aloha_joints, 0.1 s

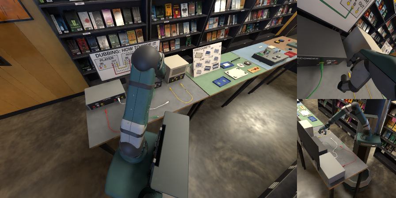R joints 94 28 108 7 0, 38 -579 132, 0 0 -100, -7 -100 0, 19, tips 17 23 107, 17 70 108, 7 44 74. Torso joints 665. Base. Head -75 52. Camera -40 100 750, 17 -60 -78, -96 -27 0
[1.636, 0.491, 1.886, 0.118, 0.000, 0.19, 0.017, 0.023, 0.107, 0.017, 0.070, 0.108, 0.007, 0.044, 0.074, 0.665, 0.000, 0.000, 0.000, -1.302, 0.899]

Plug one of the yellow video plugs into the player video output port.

[1.637, 0.491, 1.885, 0.118, -0.001, 0.19, 0.017, 0.024, 0.107, 0.016, 0.071, 0.108, 0.007, 0.044, 0.073, 0.665, 0.015, -0.001, -0.095, -1.299, 0.899]
